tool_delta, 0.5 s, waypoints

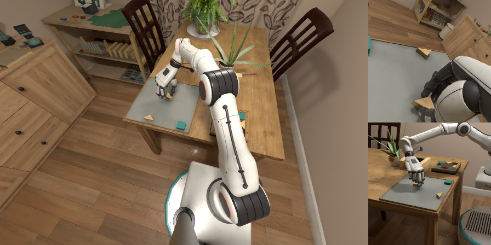R -102 620 589, 0 100 0, -82 0 -57, 18, tips 22 45 176, 34 84 178, 8 86 178, -14 58 85, -30 57 77. Base. Camera 668, 0 85 52, 100 0 0

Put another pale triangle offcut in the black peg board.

R500501474500500500486t502517495i498491497m500492496r499501494l499502495 B500499500
